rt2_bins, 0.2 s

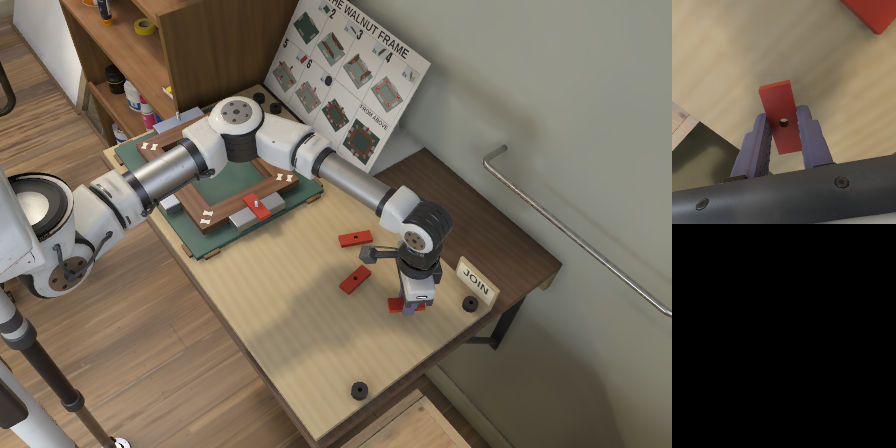R 742 -281 66, 0 0 -100, 48 88 0, 25. Base. Camera 260 -658 1028, 39 49 -78, 82 -58 5

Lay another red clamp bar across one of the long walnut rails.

0 124 137 144 128 128 130 218 128 128 128
